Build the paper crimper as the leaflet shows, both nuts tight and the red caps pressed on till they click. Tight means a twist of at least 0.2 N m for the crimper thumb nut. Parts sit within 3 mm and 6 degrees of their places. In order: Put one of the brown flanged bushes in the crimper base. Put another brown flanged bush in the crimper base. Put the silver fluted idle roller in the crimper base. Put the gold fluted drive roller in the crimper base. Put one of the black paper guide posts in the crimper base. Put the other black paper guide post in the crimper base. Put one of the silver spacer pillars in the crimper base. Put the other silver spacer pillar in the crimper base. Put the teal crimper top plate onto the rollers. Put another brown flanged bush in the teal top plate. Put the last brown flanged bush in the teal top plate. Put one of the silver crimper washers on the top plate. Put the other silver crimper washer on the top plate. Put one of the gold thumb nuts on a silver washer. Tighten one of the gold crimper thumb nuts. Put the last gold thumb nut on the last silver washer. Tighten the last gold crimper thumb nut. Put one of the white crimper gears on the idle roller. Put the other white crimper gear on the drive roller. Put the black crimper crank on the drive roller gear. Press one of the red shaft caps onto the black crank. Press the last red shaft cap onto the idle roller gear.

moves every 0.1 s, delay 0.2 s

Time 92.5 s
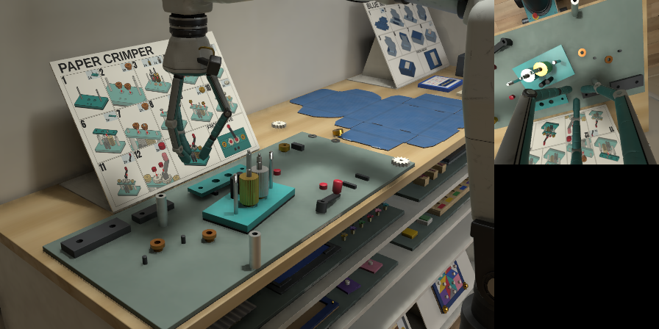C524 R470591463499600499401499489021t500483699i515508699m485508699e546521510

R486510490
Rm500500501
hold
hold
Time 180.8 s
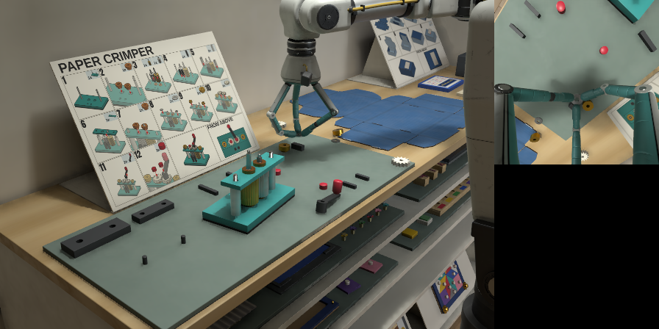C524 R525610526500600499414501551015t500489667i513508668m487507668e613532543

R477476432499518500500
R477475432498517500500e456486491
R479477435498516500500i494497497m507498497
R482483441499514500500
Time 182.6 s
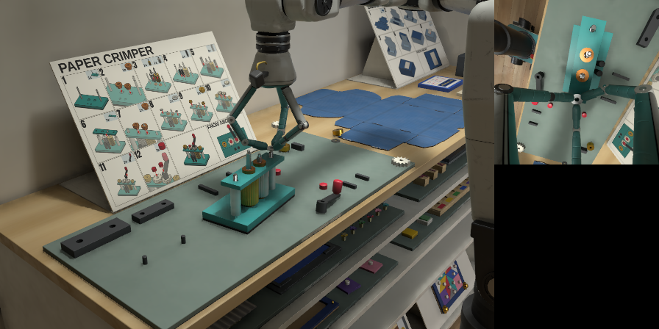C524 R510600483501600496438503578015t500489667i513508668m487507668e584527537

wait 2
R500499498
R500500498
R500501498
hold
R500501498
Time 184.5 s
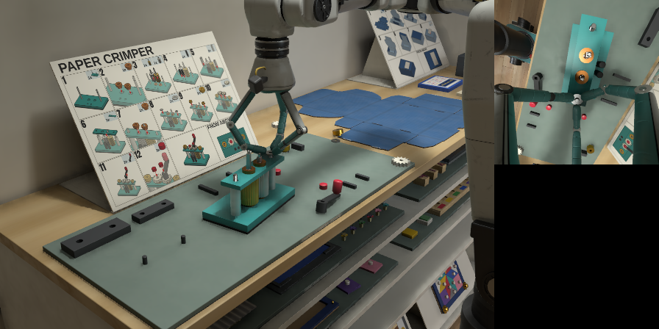C524 R510602483500600496438503578015t500489667i513508668m487508668e584528537

hold
R500502499501500500500
R500504499502500500500
R500504499
R500502499
hold
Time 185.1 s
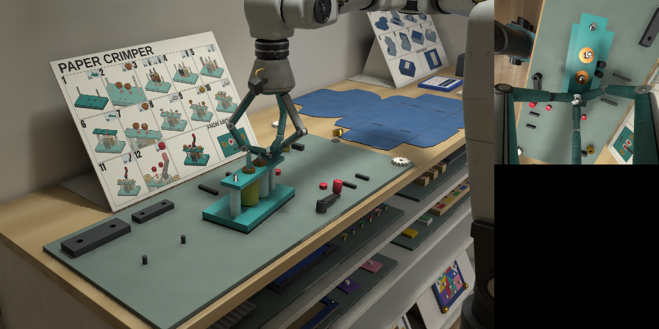C524 R510603483500600497438502578015t500489667i513508668m487508668e584528537

R500500499501500500500
hold
hold
Rt500501499i497499499m504499499
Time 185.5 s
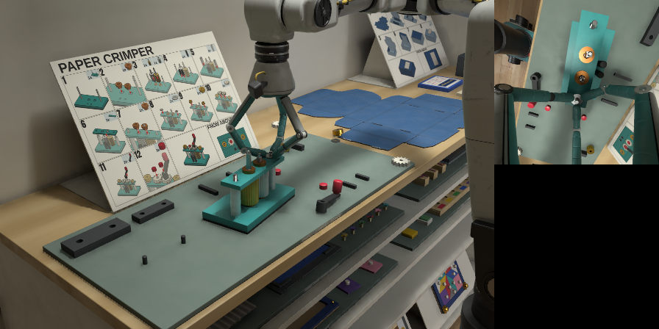C524 R510604483500600498438502579015t500489667i513508668m487508668e584529537

Rt500501500i499500500m501500500
Rt500499500i501500500m499500500
Rt500498500i502501500m498501500
Rt500497500i503501500m497501500
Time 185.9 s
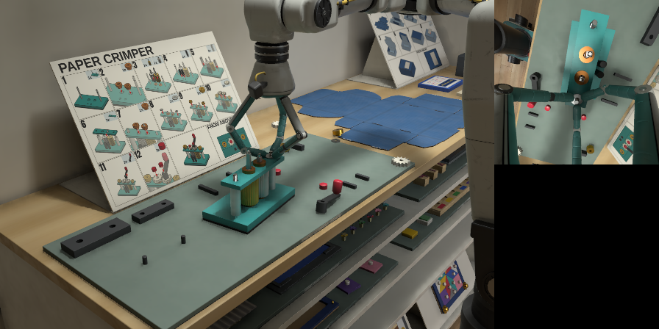C524 R510604483500600498438502578015t500489667i513508668m487508668e583528537

Rt500492500i506503500m494503500
Rt500490500i507504499m493504499
Ri504503499m495503499
Ri502501500
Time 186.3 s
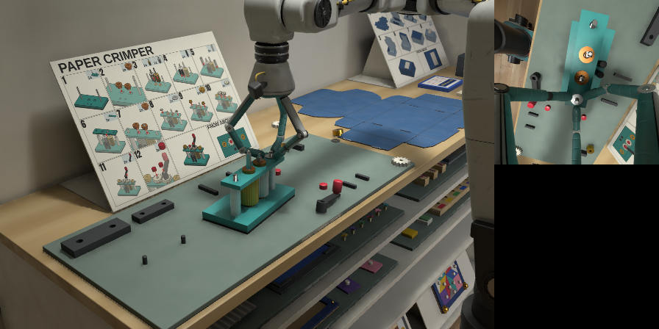C524 R510604483500600498438502578029t500480667i519511668m482510668e583528537

hold
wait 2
R500493499
R501484500
R507479509500502500500
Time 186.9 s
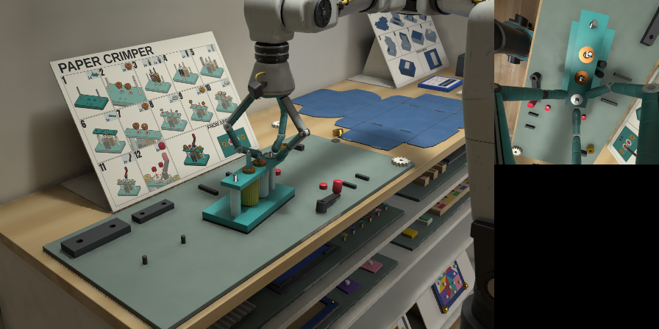C524 R510604483501600498438502578035t500477667i521512668m479512667e584528537

R516482524500504500500
R525492541500506500500
R531505553500507500500
R534513559501508500500e561508513
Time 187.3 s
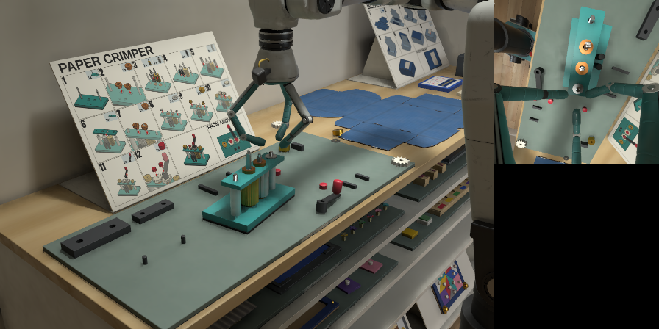C524 R514598490500600498441501581035t500477667i521512668m479512667e591526539

R535516562501509500500e560508509
R537516562501509500500
R538516563501509500500
R539516563501509500500
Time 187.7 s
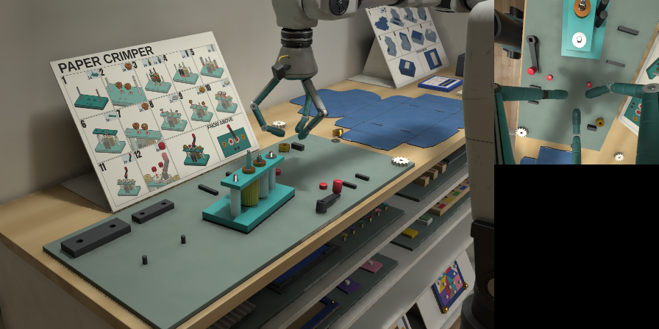C524 R526603510500600498449501586035t500477667i521512668m479512667e611529543

R538515563501508499500
R538515562501508499500
R539516563501508499500e546505494
R539517561501509500500e541504493
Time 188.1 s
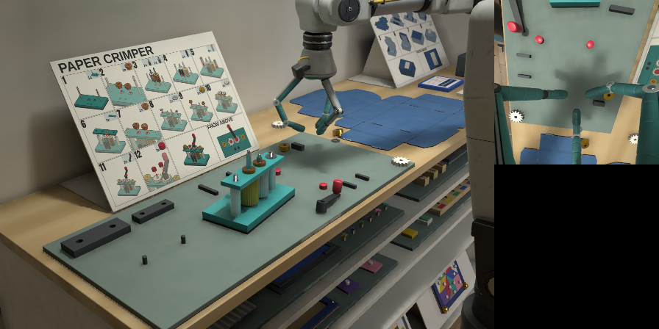C524 R538609531500600499457501590035t500477667i521512668m479512667e628532542

R537517557501508500500
R530517546501507500500
R522517535502505500500
R513514522
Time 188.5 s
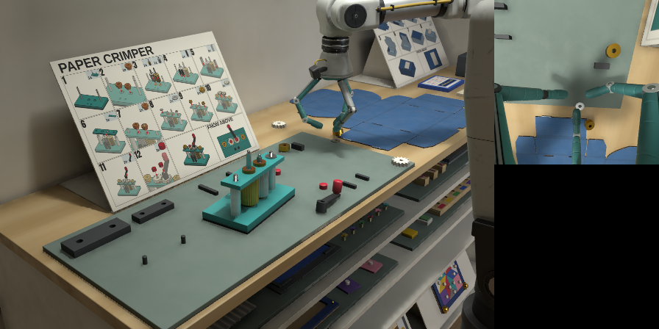C524 R550615550500600499466501594035t500477667i521512668m479512667e640534540

R506508510501502500500
hold
hold
R500499499
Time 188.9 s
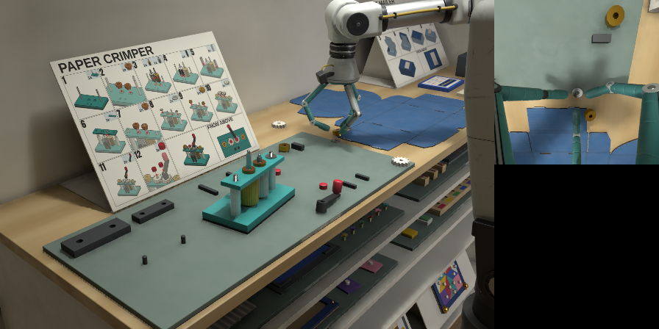C524 R553619556500600499469500595035t500477667i521512668m479512667e642535540

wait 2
R499501498
R499504497
R498505497
R498505498
R498505498
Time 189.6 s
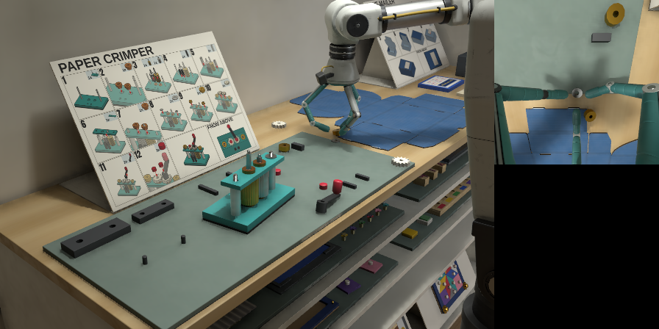C524 R553620556500600500469500595035t500477667i521512668m479512667e642536540

R499506498
R500507499
R501507499
R501506499
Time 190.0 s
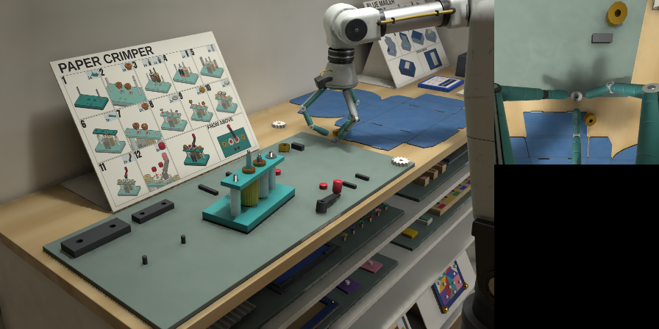C524 R553622556500600500469500595035t500477667i521512668m479512667e641537540

R500506499
R500506499
R500506499
hold
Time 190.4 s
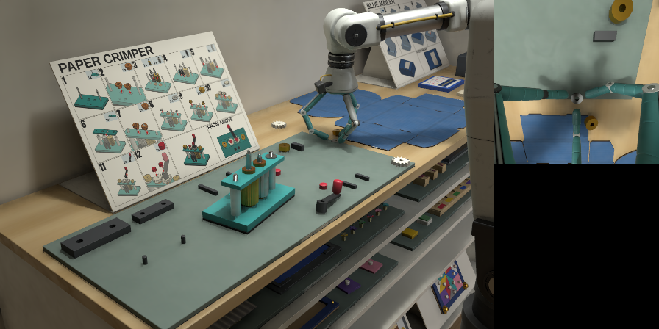C524 R553625556500600500469500595035t500477667i521512668m479512667e641537540

R500498499
hold
hold
Rt500499501
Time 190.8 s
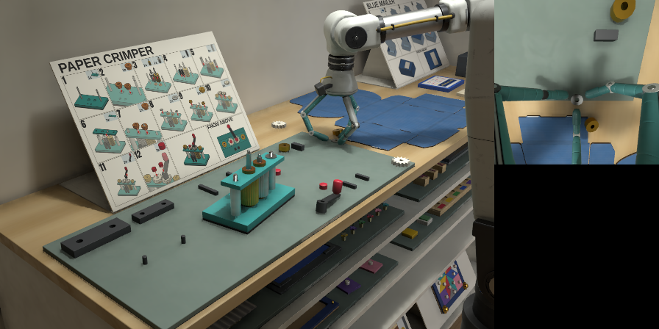C524 R553625556500600500469500595034t500477667i521512668m479512667e641538540

hold
Rt500499501
Rt500505501i496497500m504498500
Rt500505500
Rt500505500i495498500m504498500
Rt500505500i495498500m504497500
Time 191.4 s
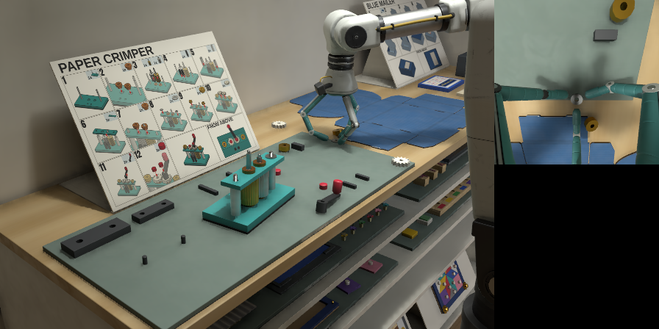C524 R553625556500600500469500595031t500479668i519510668m481511667e641538540

Rt500505500i495498500m504497500
Rt500505500i496497500m504498500
Rt500505500i496497500m504498500
Rt500505500i496497500m504498500
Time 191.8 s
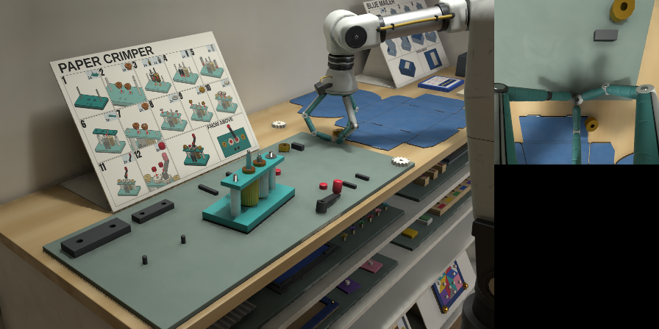C524 R553625556500600500469500595018t500485668i513508668m486508667e641538540

Rt500505500i500500499m500501500
R500500499t500501499i498499498m502499498
Rt500503497i494497496m505497496
Rt500503497i493496496m506495496
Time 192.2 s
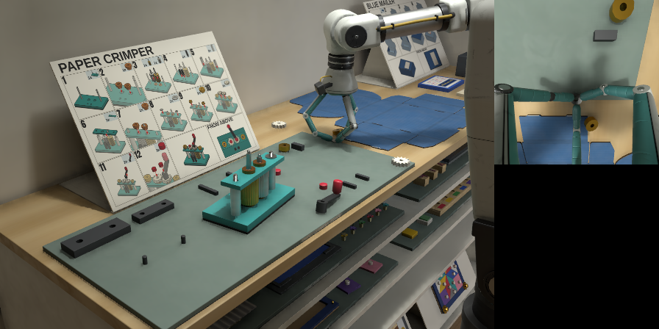C524 R553625556500600500469500595015t500489668i512507668m487508668e641537540

Rm506496497
Ri494497497
hold
hold
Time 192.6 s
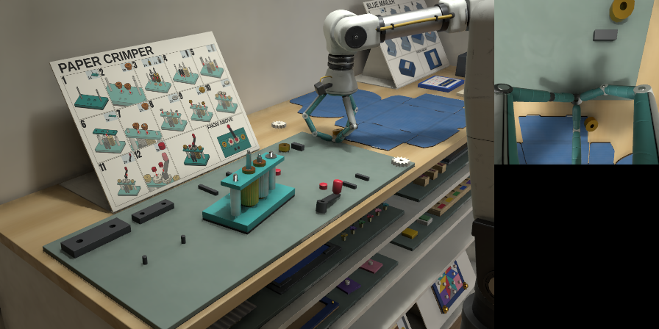C524 R553625556500600500469500595015t500488667i512507668m487508667e641538540

R499489498
R497478495500499500500
R489466484500496500500
R480461469500492500500
R470464452500488500500
R464469442500485499500e469490507
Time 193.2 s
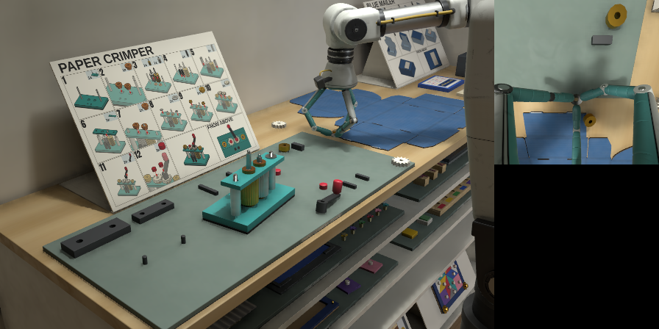C524 R551618554500600500467500594015t500488667i512507668m487508667e640535540

R462475434500484499500e463490507
R461477432500484499500e458490506
R462479432499484500500e456492504
R463480433499483500500e452492502
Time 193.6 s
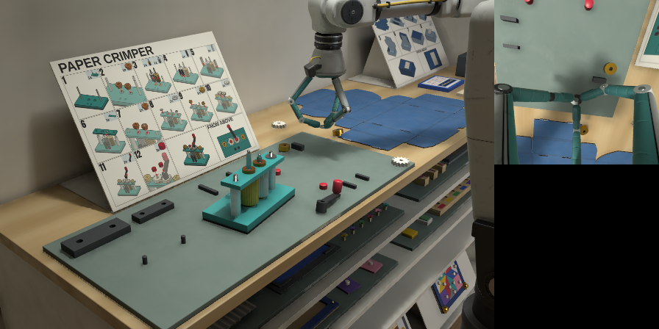C524 R540609535500600500452500588015t500488667i512507668m487508667e628532542

R463481434499483500500e450492500
R463481434499483500500e446491497
R462480434499484500500e443490494
R462480434499484500500e440490490
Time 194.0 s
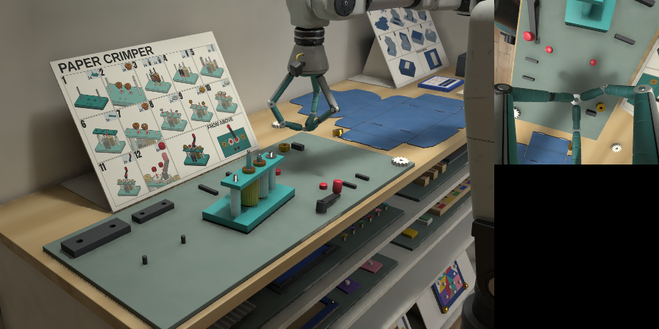C524 R527602514500600500436500577015t500488667i512507668m487507667e610529543

R463479435499484500500e441489487
R464478436499484500500e441488483
R464478435499483500500e442488480
R463480435499483500500e440489475
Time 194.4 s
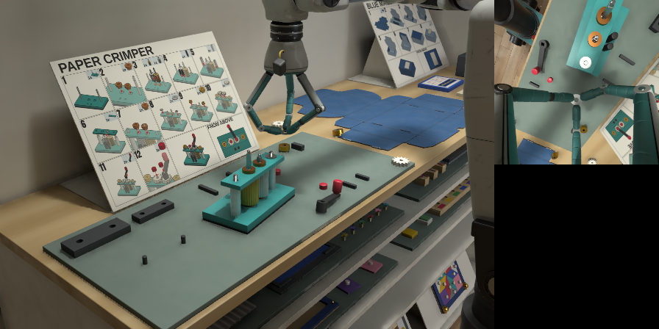C524 R514596493501600499423501564015t500488667i512507668m487507667e589525538

R462482434499483501500e441489471
R463486435499483501500e443493468
R469504444500486501500i493498497m506498497
R477522456500490500500
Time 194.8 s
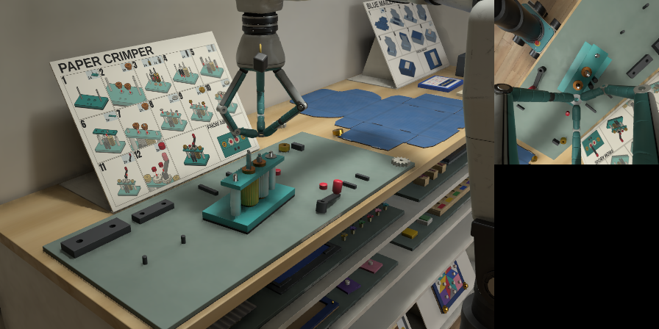C524 R502590472501600498412502548015t500488667i512507668m487507667e569521529

R486533473500494500500
R493531487
R498521495
hold
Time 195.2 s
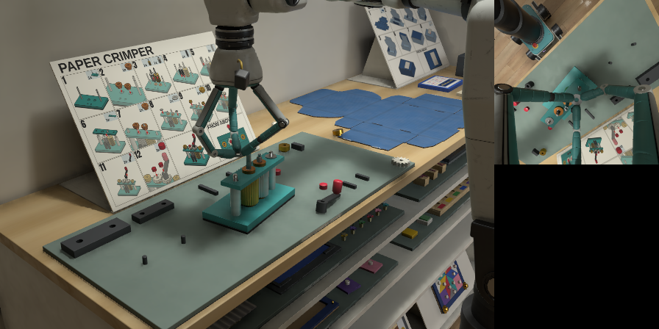C524 R494596459502600499407502537015t500489667i512507668m487508667e558525522

R500503499
R500500499500500501500
hold
hold
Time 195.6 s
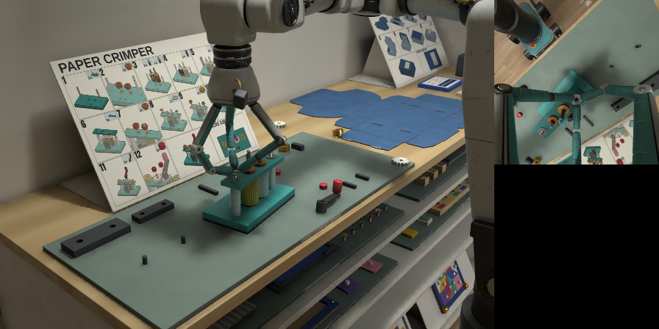C524 R494600458501600498407502537015t500489667i512507668m487508667e558527522

hold
R500500498
hold
R500501498
R499501498
R499501498t500503499m507497497
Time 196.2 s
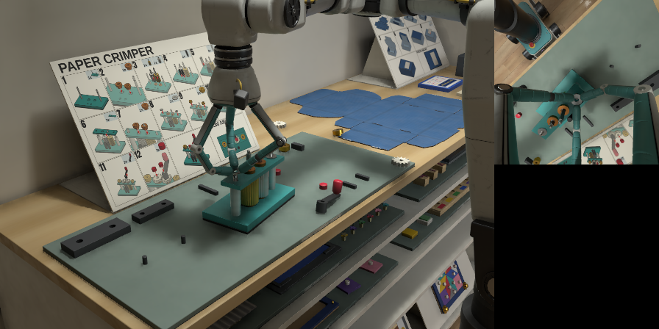C524 R494600458501600498407501537015t500489667i512507668m487508667e559527523

R499501498
R500501498
R500501498
R500501498
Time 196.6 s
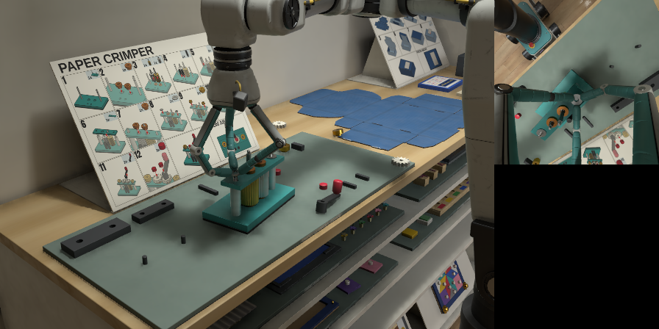C524 R494601458501600498407501537015t500489667i512507668m487508667e558528522

hold
R499501498
hold
hold
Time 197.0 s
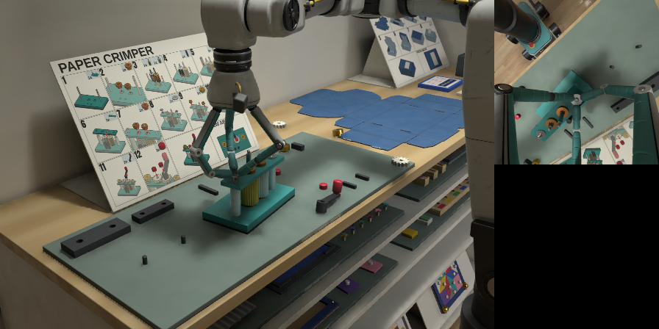C524 R494601458501600498407501537015t500489667i512507668m487508667e558528522

hold
hold
hold
hold
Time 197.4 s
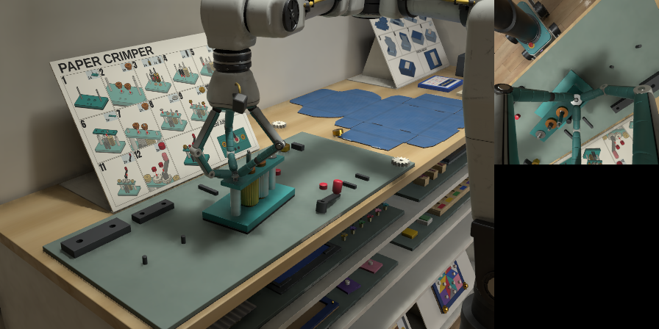C524 R494602458500600498407501537015t500488667i512507668m487508667e558528522

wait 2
R500498498
R500497498
R500496498
hold
R500497499
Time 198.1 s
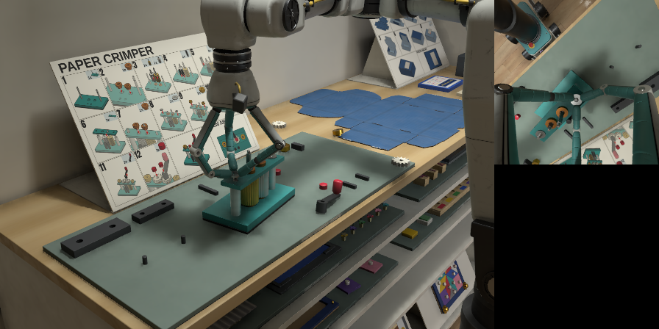C524 R494601458501600498407501537015t500488667i512507668m487508668e558528522

hold
hold
hold
R501498500496500497500
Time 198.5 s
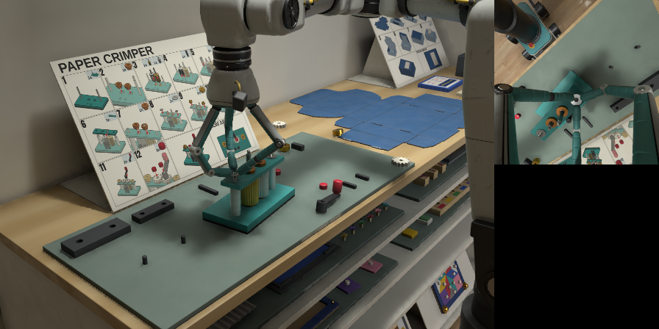C524 R493601458501600498407501537015t500488667i512507668m487508668e558528522

R501498501493501494500
R501498501
hold
R500499499499500499500
hold
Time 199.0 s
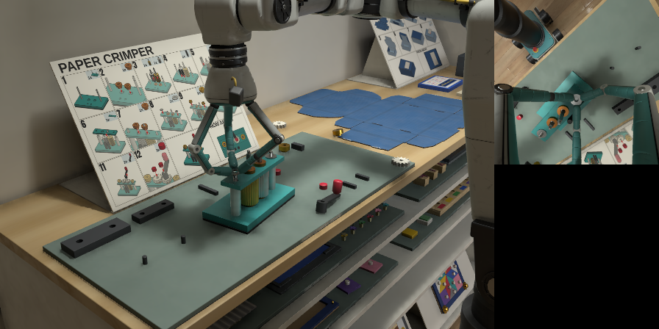C524 R494600458505600492407508537015t500488667i512507668m487508668e559529523

R500499499
hold
hold
hold
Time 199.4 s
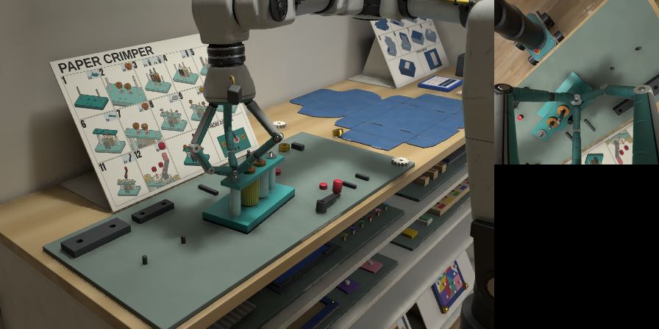C524 R494600458506599492408508537015t500488667i512507668m487508668e559529523

R501500499
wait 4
R500500498
hold
R499501498i494497498m507498496
hold
R499501498
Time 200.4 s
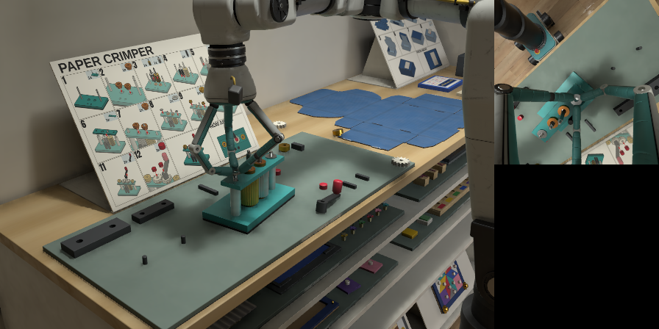C524 R494601458506600492407508537015t500488667i512507668m487508668e559529523

R500501498
R500501498
R500501498
hold
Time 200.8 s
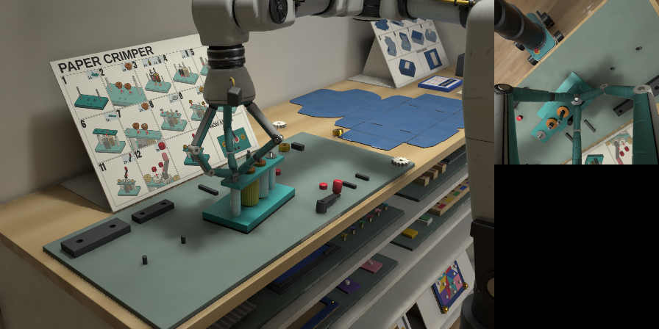C524 R494601458506599492408508537015t500488667i512507669m487508667e559530523

R500501498
hold
R500501498
hold
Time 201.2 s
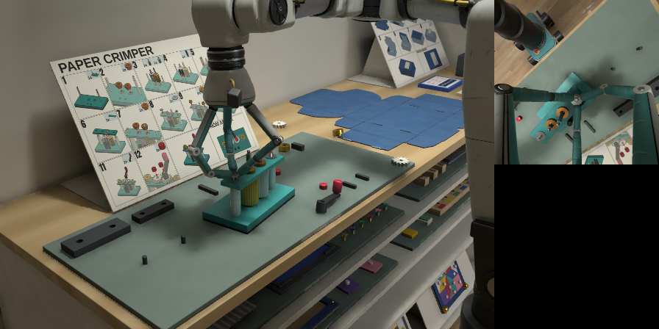C524 R494602458506600492408508537015t500488667i512507669m487508667e559530523

hold
Ri493498496m506497498
hold
hold
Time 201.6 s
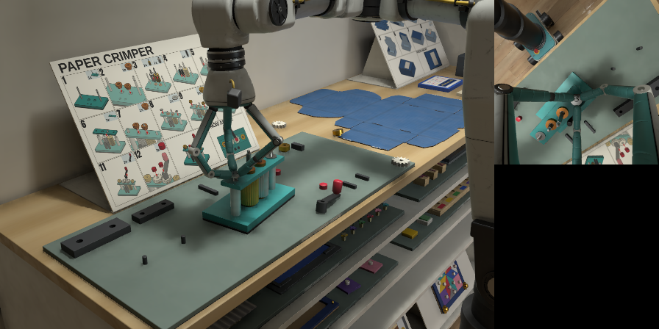C524 R494602458506600492408508537015t500488667i512507669m487508666e558530523

hold
hold
R500504499
R500507499500500499500
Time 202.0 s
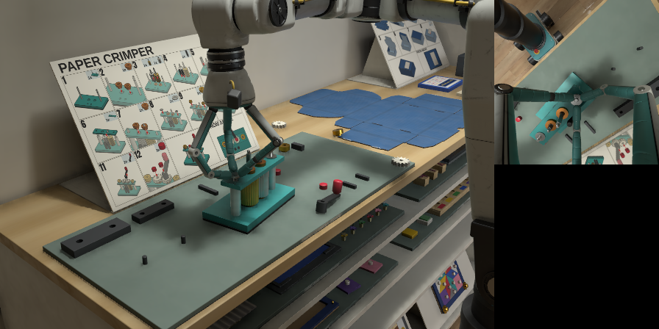C524 R494602458506599492408508537015t500488667i512508668m487508667e558530523

R501507500
R500504499
hold
R500500499
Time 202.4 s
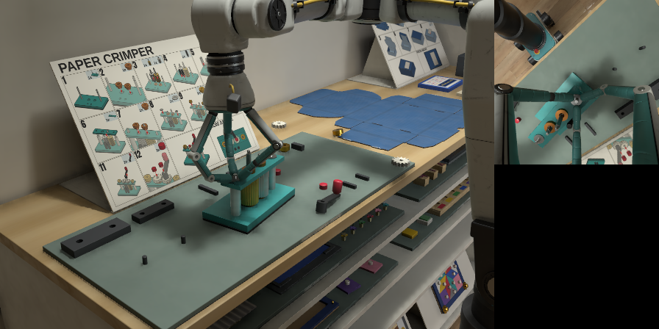C524 R494604458507599492408509537015t500488667i512508668m487508667e558531523

hold
hold
Rt500502499i497499498m503499499
Rt500501500i499500500m500500501
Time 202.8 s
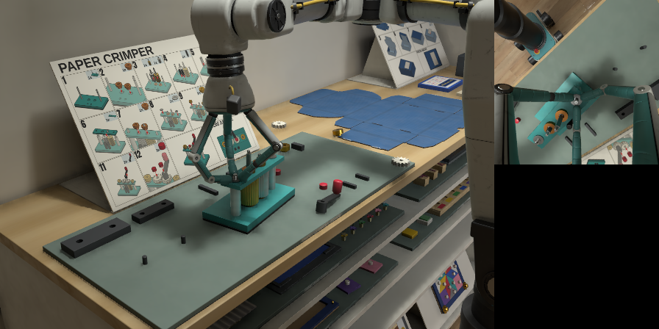C524 R494604458507599492408509537015t500488667i512508668m487508667e558531523

Rt500499500i501500500m499500500
Rt500498500i502501500m498501500
Rt500497500m497502500
Rt500496500i503502500m496502500
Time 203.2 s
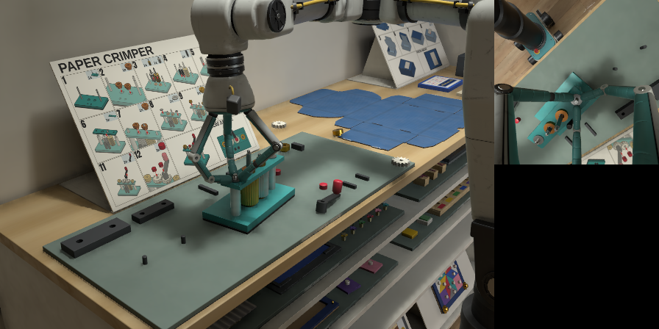C524 R494604458507599492408509537016t500488667i512508668m487508667e558531523

Rt500490500i507504500m491505501
Rm490505501
Rm491505501
Rm493504502
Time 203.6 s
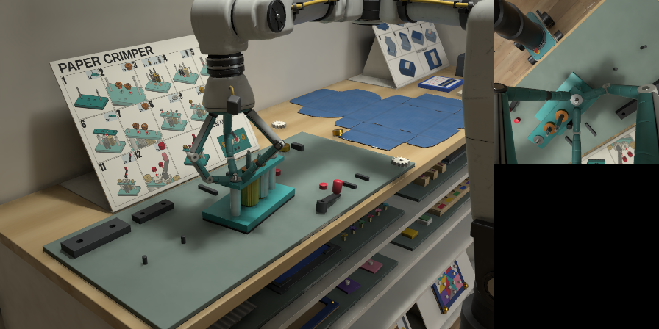C524 R494604458507599492408509537032t500478667i519511668m480512666e558531523

hold
hold
R500496499m498501502
R500490499m499501502
